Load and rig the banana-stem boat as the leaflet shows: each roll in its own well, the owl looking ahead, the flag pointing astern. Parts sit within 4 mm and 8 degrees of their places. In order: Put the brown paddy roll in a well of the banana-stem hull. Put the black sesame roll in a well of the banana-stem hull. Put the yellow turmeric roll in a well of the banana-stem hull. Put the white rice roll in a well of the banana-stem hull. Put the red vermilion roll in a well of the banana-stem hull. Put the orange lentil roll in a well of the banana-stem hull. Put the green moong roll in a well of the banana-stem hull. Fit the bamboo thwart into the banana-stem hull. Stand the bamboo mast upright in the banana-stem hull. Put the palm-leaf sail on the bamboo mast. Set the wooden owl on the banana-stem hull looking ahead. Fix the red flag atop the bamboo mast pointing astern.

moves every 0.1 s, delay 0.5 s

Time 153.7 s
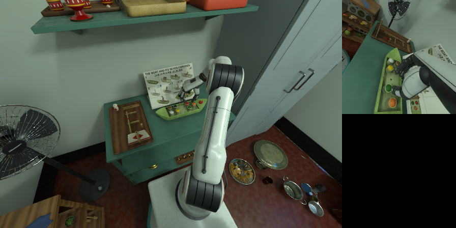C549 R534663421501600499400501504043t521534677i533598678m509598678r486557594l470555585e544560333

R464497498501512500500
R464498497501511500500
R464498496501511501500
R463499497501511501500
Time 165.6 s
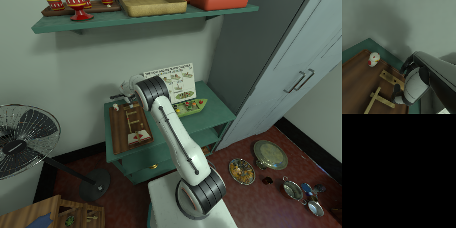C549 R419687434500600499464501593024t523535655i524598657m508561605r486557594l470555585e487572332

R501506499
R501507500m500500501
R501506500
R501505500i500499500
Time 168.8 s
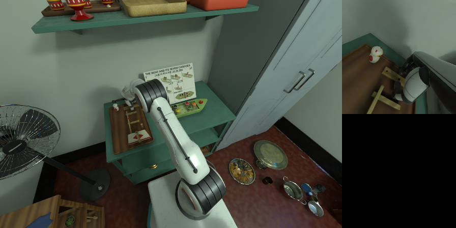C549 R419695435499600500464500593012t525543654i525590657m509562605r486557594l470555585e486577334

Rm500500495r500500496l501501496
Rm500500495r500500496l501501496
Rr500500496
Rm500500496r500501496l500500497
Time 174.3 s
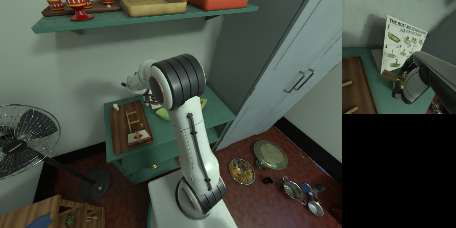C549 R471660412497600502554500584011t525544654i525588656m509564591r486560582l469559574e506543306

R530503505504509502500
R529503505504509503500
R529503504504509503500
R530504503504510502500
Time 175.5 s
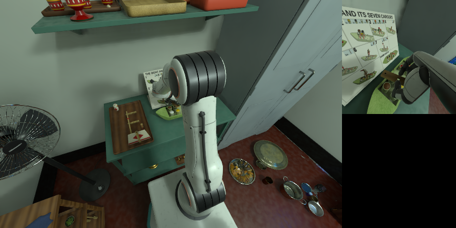C549 R508666418489597522583497555011t525544654i525588656m509564591r486560582l469559574e516541307

R517515506501505500500
R512515505501504499500
R508513504
R506510503500502500500
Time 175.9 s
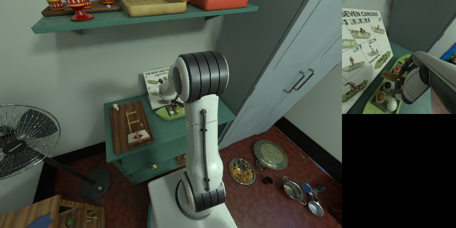C549 R518668420488595529590498544011t525544654i525588656m509564591r486560582l469559574e518541309

R504506501
hold
hold
hold
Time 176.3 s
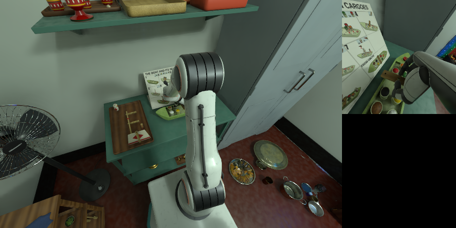C549 R525675423489594531593498537011t525544654i525588656m509564591r486560582l469559574e519544315

hold
hold
R500499499
hold
hold
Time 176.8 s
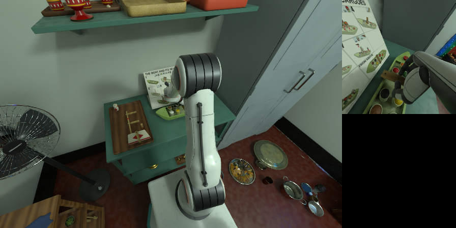C549 R526677424490594531593498536011t525544654i525588656m509564591r486560582l469559574e519546318

R500500499501500500500
R500502498502500500500
R499504498502500500500
R499504498503501500500
R499504498503501500500
R500505498503500500500
R500505498503500500500
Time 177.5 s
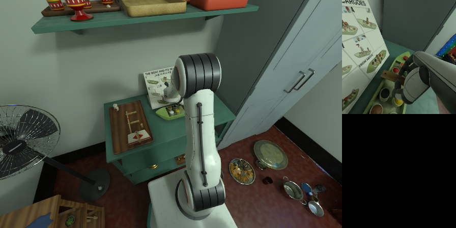C549 R526678424490594532593498536011t525544654i525588656m509564591r486560582l469559574e519546318

R500505498503501500500
R500503498
R500502499502500501500
R500501500
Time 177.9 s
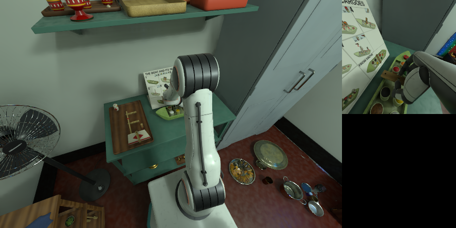C549 R526680424490593536594496535011t525544654i525588656m509564591r486560582l469559574e518547319

Rt499504499i501496499
hold
hold
hold
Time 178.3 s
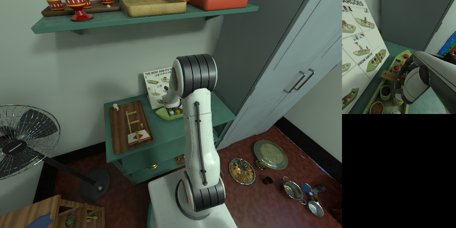C549 R525682424490591539594496535011t525544654i525588656m509564591r486560582l469559574e518548320

R501499499
R502499500
hold
R501500500
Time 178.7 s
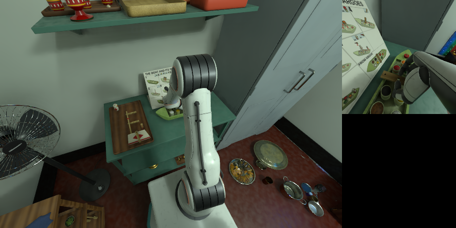C549 R525682424489591540594496535011t524544654i525588657m509564591r486560582l469559574e517548320

R501501499
R501502499
R500501499
R500501499
hold
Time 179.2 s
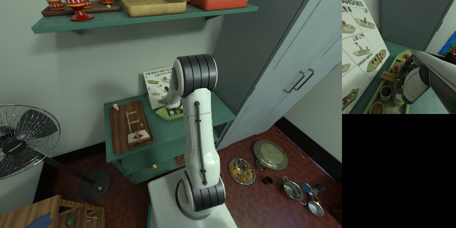C549 R526682424489591540594496535011t524544654i525588657m509564591r486560582l469559574e518548320

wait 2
R500500499
R500499499
R500498499
hold
R501498499
R501498499
hold
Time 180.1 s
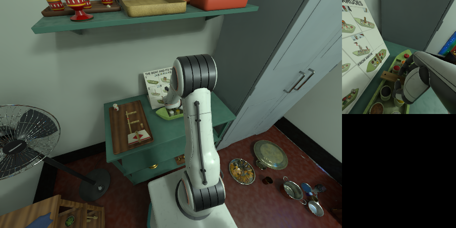C549 R526683424489591540594496535011t524544654i525588657m509564591r486560582l469559574e518548321

hold
R500499499
hold
R500498499
R501498500
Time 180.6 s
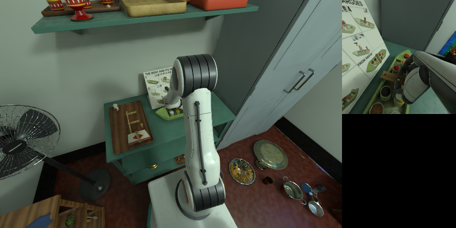C549 R526682424489591540594496535011t524544654i525588657m509564591r486560582l469559574e518548320

R501497500t501504498
R501498499500501500500
R500498499
R500499499500502500500
R500499499501502500500
R500499499501502500500
R500499499500502500500
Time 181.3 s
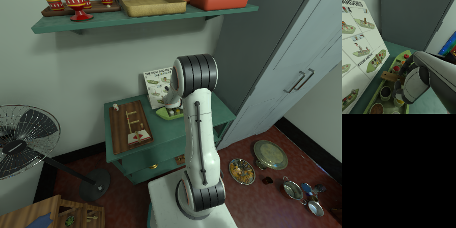C549 R526682424489591540594496534011t524544654i525588657m509564591r486560582l469559574e518548320

hold
hold
hold
R502500499
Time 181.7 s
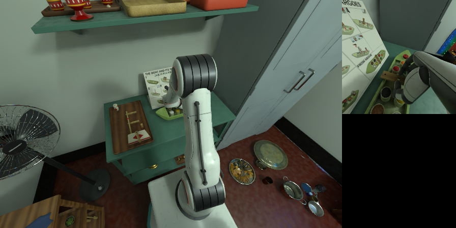C549 R526682424490591540595496532011t524544654i525588657m509564591r486560582l469559574e517548320

R502500499501499500500
R501499498
hold
R500499499
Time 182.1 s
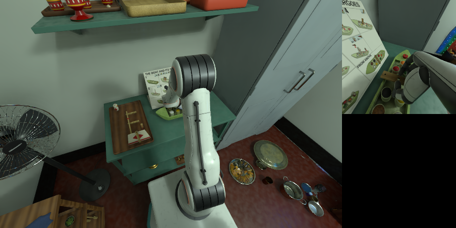C549 R526682424491591540595496530011t524544654i525588657m509564591r486560582l469559574e517548321

R500500500
R500501500
hold
R500501499
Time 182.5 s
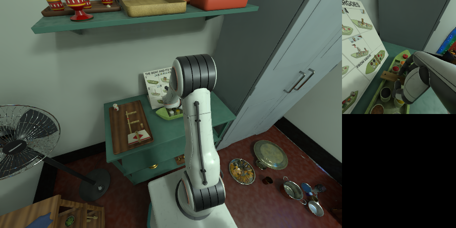C549 R526682424491591541595495531011t524544654i525588657m509564591r486560582l469559574e517548320

hold
R500501499
hold
Rt501503499
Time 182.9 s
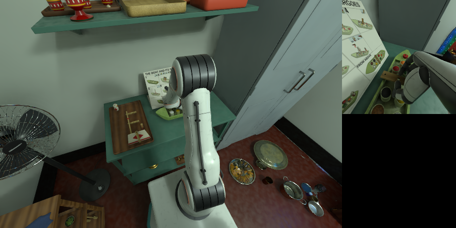C549 R526682424491591541595495531011t524544654i525588657m509564591r486560582l469559574e517548321

hold
hold
R501500499
hold
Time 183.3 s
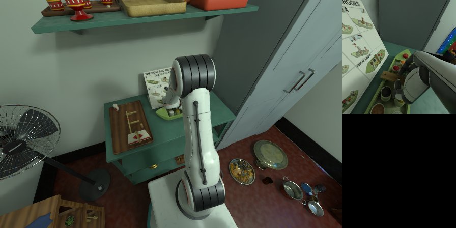C549 R526683424491591541595495531011t524544654i525588657m509564591r486560582l469559574e517549321

R501500499
R500500499
hold
R500500499
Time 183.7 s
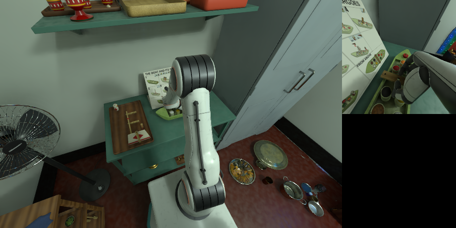C549 R526683424491591541595495531011t525544654i525588657m509564591r486560582l469559574e517549321

R501500499
hold
Ri500497499
R500500500m500499502r500500501l501499501
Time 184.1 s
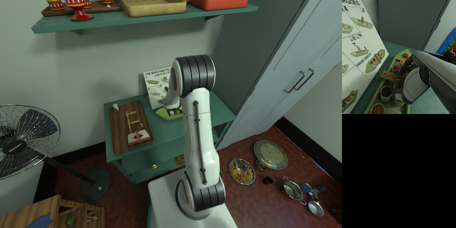C549 R526683424491591541595495531011t525544654i525588657m509564591r486560582l469559574e517549321

Rt500502499i500498499r500499502l501499502
R500500499m500499503r500499502l501499503
Rm500500503r500499502
hold
